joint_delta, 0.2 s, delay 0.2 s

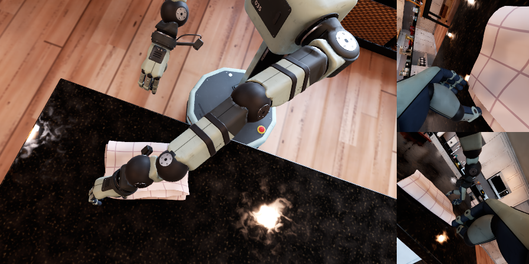R joints 111 22 78 109 37 26 -54, 527 74 1032, 33 21 -92, 65 65 38, 0, tips 12 40 98, 21 42 106, 3 38 104, -11 42 102. L joints 101 6 -27 26 -37 -31 -6, 732 279 939, 5 28 -96, -87 48 9, 48, tips 13 -9 105, 17 -70 106, 4 -69 105, -11 -70 102. Torso joints 712. Camera 664 410 1765, -25 -22 -94, -89 44 13

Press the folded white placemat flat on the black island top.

R499500499499499500499501t496495501i500499500m500502501r500500500 L497501526513528500468501t500500500i500500500m500500500r500500500
